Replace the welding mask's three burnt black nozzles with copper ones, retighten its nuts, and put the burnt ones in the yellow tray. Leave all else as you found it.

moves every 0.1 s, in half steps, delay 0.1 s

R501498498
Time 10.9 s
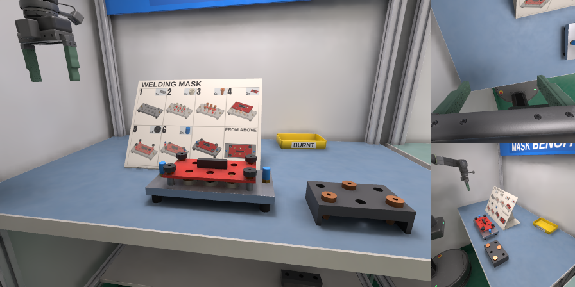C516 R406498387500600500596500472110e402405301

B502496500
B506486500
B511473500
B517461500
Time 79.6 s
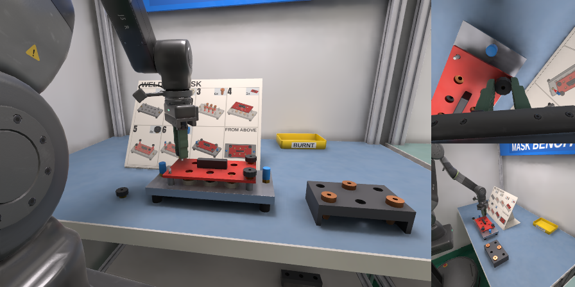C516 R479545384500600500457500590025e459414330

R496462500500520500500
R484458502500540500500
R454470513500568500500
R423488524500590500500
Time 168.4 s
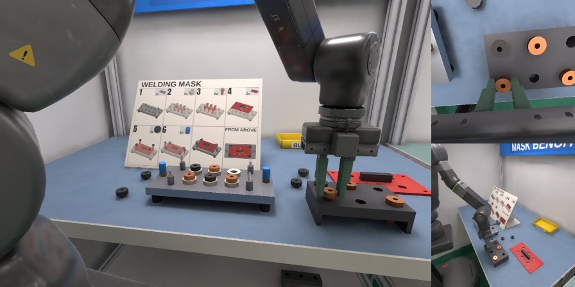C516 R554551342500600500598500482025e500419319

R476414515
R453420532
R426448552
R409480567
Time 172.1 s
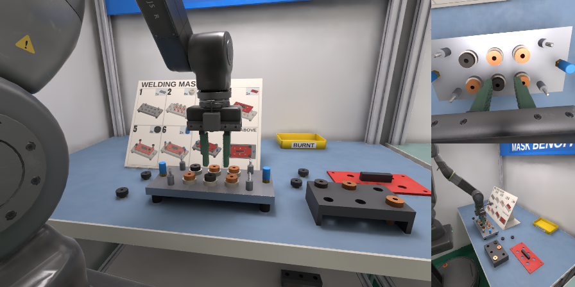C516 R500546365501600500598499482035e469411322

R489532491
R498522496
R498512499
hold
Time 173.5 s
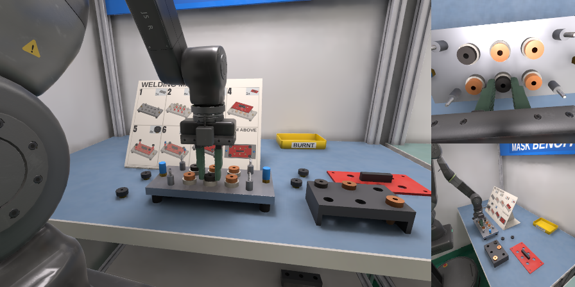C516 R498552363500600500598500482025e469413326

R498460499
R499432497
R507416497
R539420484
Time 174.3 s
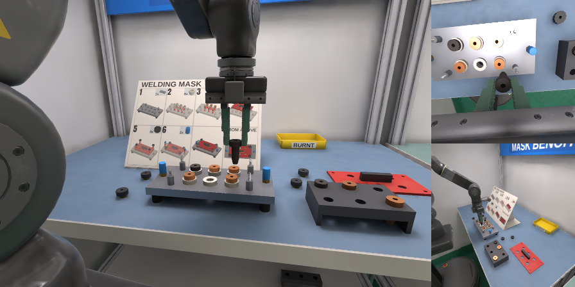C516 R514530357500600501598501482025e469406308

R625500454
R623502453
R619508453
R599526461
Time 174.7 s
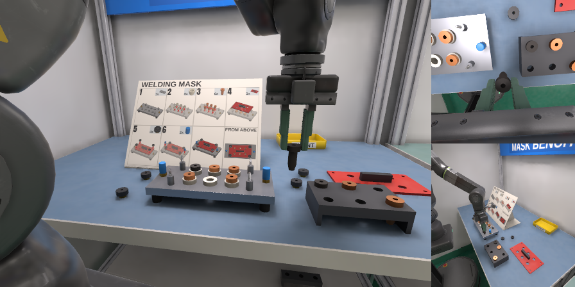C516 R541531347499600501598501482025e481409310

R571544472
R538546486
R513536494
R501518498
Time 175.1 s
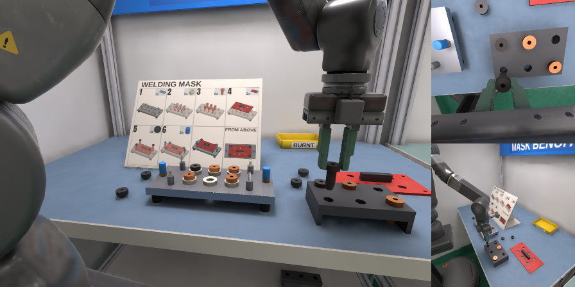C516 R554539343500600500598500482025e494414313

hold
hold
hold
R496508500
R496520500
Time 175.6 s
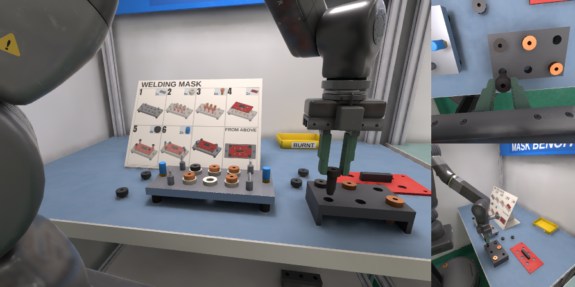C516 R554541342500600500598500482025e495415314

R498530499
R498534499
R498536499
R498534499
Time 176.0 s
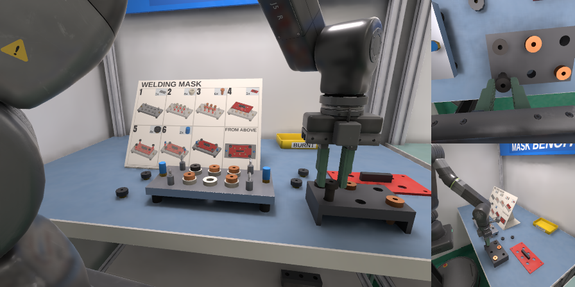C516 R554547342500600500598500482025e498418317

R498528499
R498520499500500500510
hold
hold
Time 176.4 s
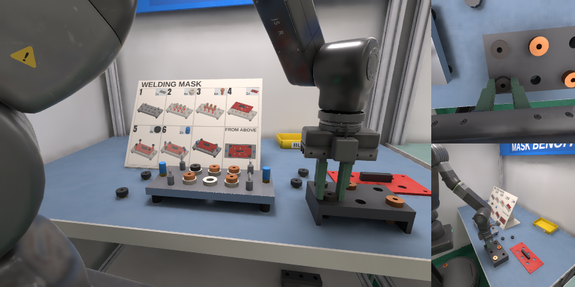C516 R554553342500600500598500482025e502421320

hold
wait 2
R498486499
R503474502
R522466517
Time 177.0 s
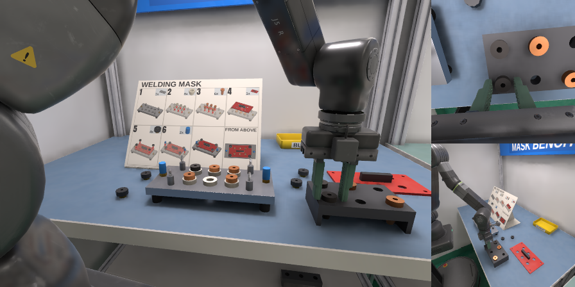C516 R554552342500600500598500482035e502420320

R545466534
R560480543
R562496544
R547518535
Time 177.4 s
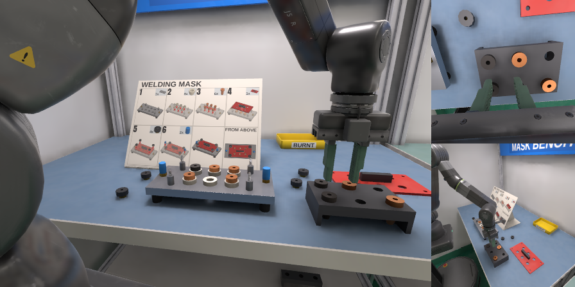C516 R562546348500600500598500482035e503422321

R528530520
R510530506
R502522501
R497512501
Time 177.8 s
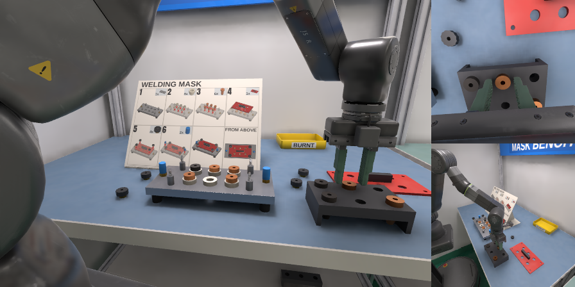C516 R570552354499600500598501482035e510428325

hold
hold
R497498498500500500465
hold
R498498499
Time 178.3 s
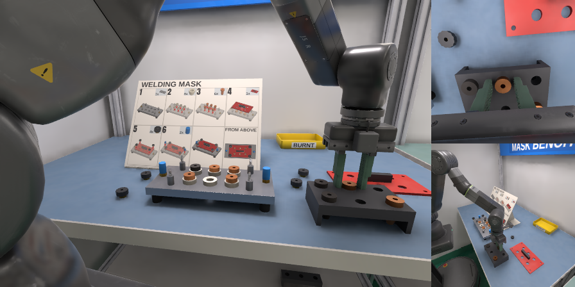C516 R570553354500600500598500482035e510429326

hold
hold
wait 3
R498480499
R498460499
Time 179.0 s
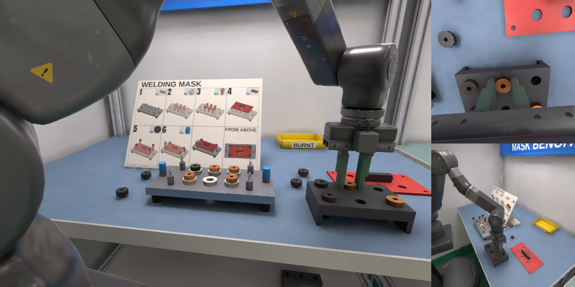C516 R570553354500600500598500482025e511429326

R498432499
R491412499
R463410502
R426426507
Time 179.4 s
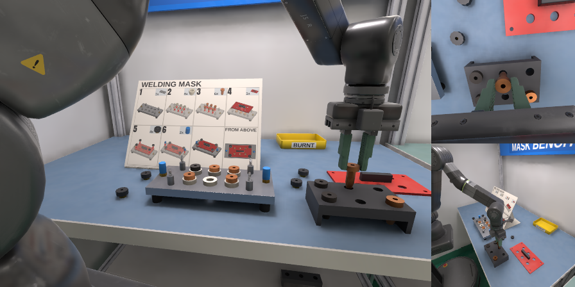C516 R569541354500600500598500482025e505423322

R394456513
R376484515
R369498515
R369498515
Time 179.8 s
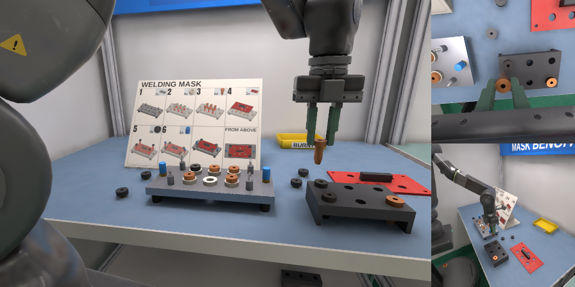C516 R553531356500600500598500482025e489414317

R369498515
R369498515
R368498517
R372502515
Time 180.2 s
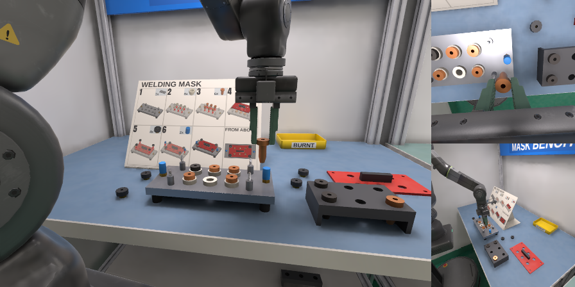C516 R522531360500600500598500482025e474409312

R394518513
R422536510
R458540506
R484532502
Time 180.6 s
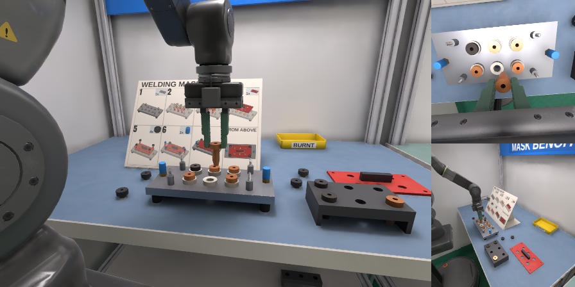C516 R499534363500600500598500482025e465407311

R498518499
hold
hold
hold
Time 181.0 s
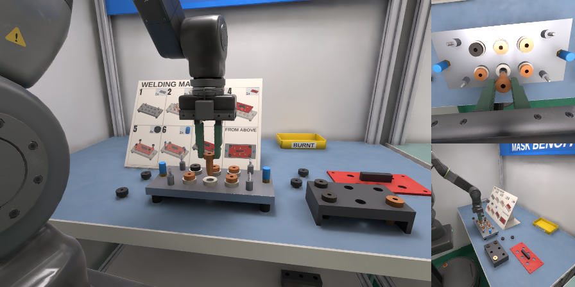C516 R497539363500600500598500482025e466408315

R500508500
R500520500
R500530500
R500534500
R498536499
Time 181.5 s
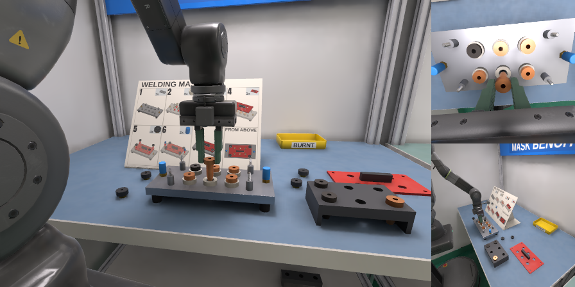C516 R498542363500600500598500482025e467409318

R498534499
R499530497
R499522497501500498510
R499512497
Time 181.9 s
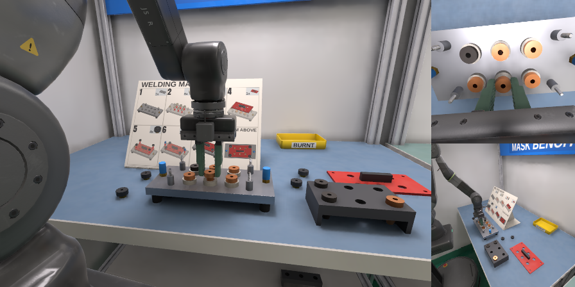C516 R497550363500600500598500482025e469412325

R500502500
hold
hold
hold
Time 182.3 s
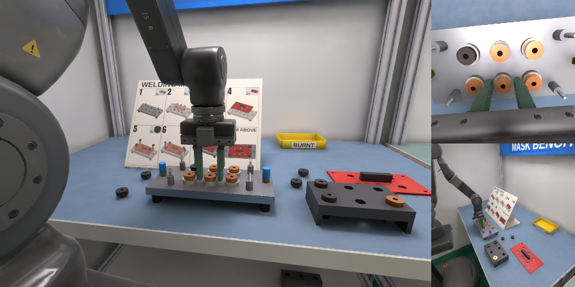C516 R498552363500600500598500482035e469413326

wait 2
R498488499
R496474502
R484464521
R471464541
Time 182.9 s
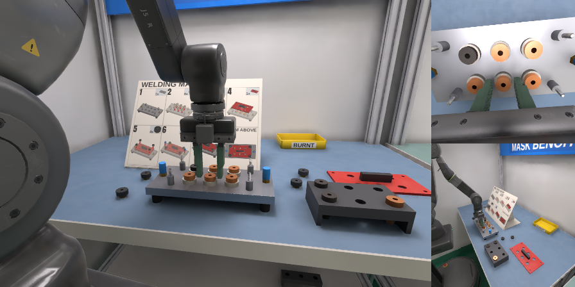C516 R497550364500600500598500482035e468412324

R462478556
R461496561
R470518547
R481532526
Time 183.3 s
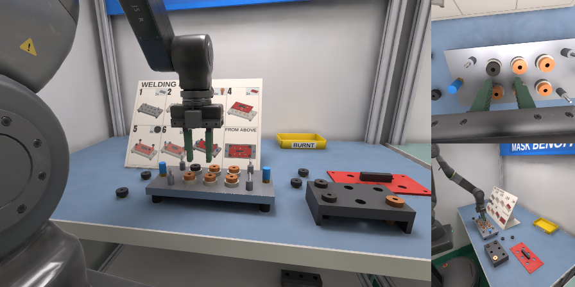C516 R490545374501600500598499482035e464412326

R492532509
R499522502
R499510497
R499504497
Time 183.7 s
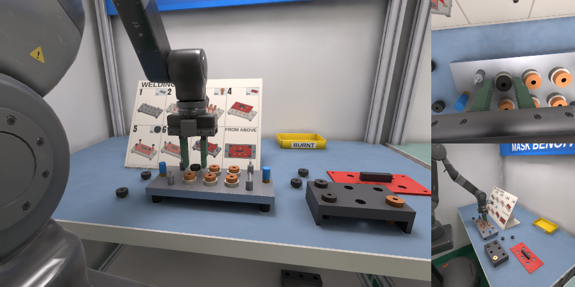C516 R488551378500600500598500482035e464416332

hold
R501498498500500500465
hold
hold
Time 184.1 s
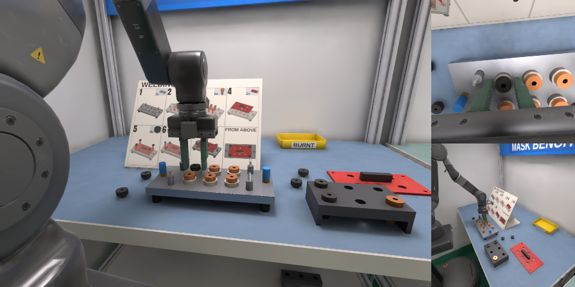C516 R488552378500600500598500482035e464416333

hold
hold
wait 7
R501482498
R501462498
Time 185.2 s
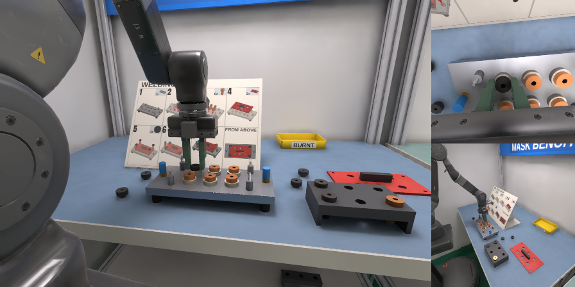C516 R488552378500600500598500482025e464416333

R499434497
R505418496
R535418487
R572434477
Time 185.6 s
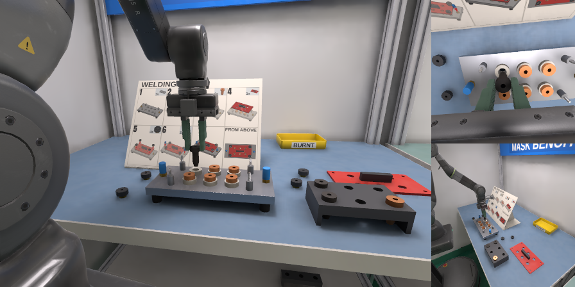C516 R489537378500600500598500482025e463411323

R602462471
R617488466
R622500462
R625500461
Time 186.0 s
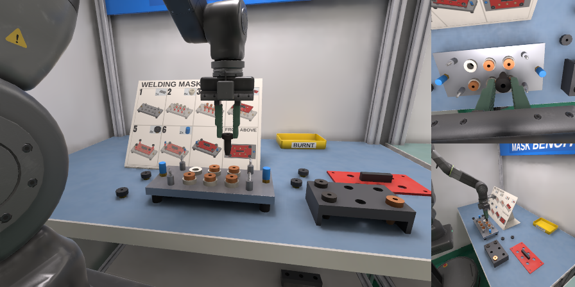C516 R511531371500600500598500482025e469409316

R625500461
R625500461
R623500460
R623500460
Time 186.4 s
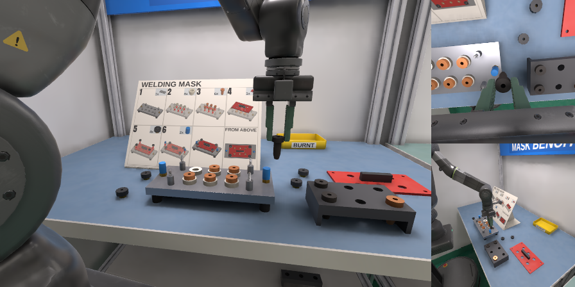C516 R538530363500600500598500482025e481412318

R622502462
R618508464
R595528471
R566544478
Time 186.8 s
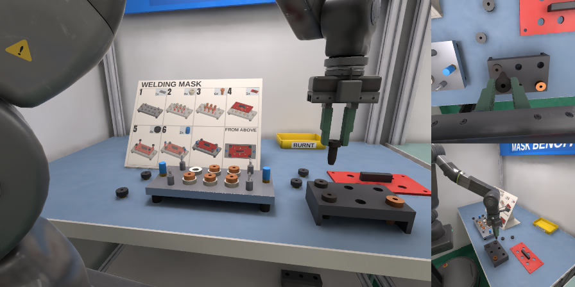C516 R563532356500600500598500482025e496417319

R534544488
R512532496
R498516499
hold
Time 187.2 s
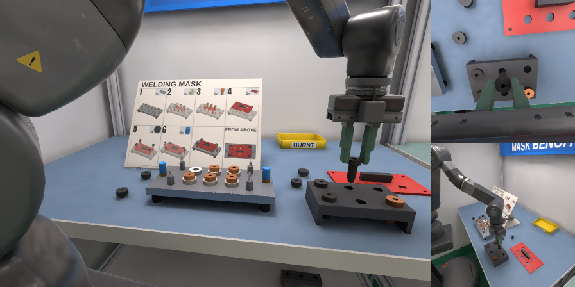C516 R570540354500600500598500482025e505423321

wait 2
R498498499
hold
R498502499
R498512499
R498524499
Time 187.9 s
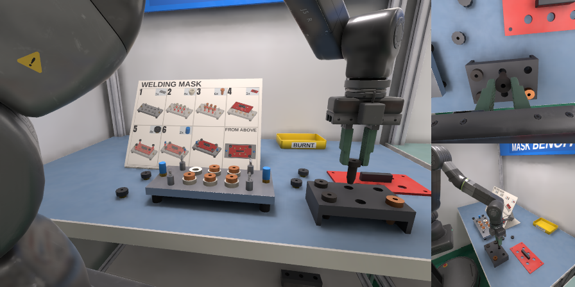C516 R570541354500600500598500482025e505424322

R497532498
R496536500
R498536499
R498532499
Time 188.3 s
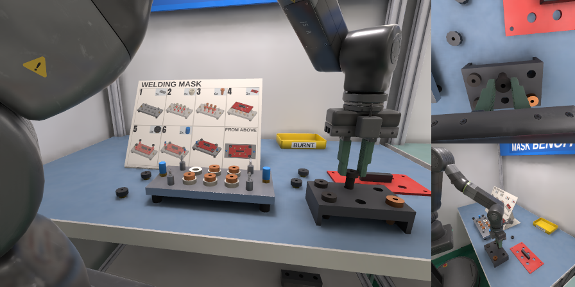C516 R570548354500600500598500482025e508426324

R498522499
R498512499500500500510
hold
hold
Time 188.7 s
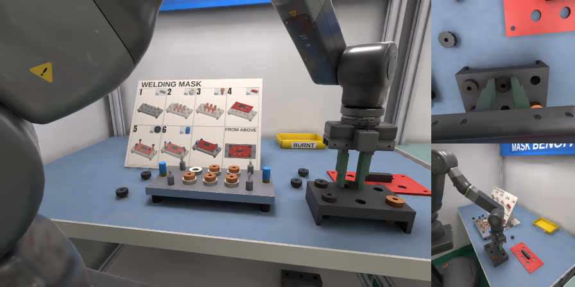C516 R570553354500600500598500482025e510429326

hold
hold
hold
hold
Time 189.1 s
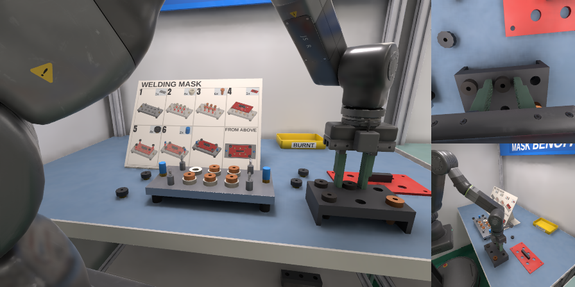C516 R570553354500600500598500482035e511429326

hold
hold
hold
R496498500
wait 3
R498486499
